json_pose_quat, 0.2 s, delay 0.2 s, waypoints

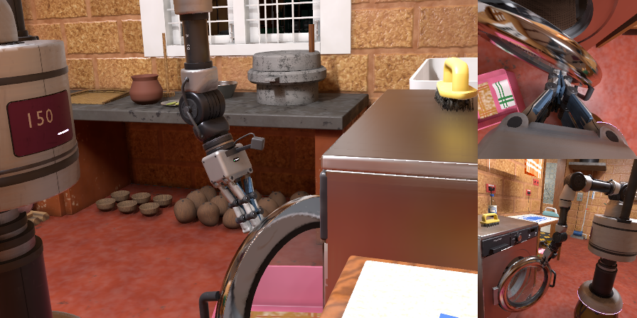R 432 247 622, 43 -10 -90, -25 -97 0, 0. Camera 826 -724 1038, -38 89 -26, 92 38 -5
{"arm": {"position": [0.432, 0.247, 0.622], "rotation": [0.026, 0.967, -0.122, 0.224], "gripper": 0.000}}

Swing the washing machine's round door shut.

{"arm": {"position": [0.502, 0.207, 0.620], "rotation": [0.020, 0.965, -0.083, 0.248]}}
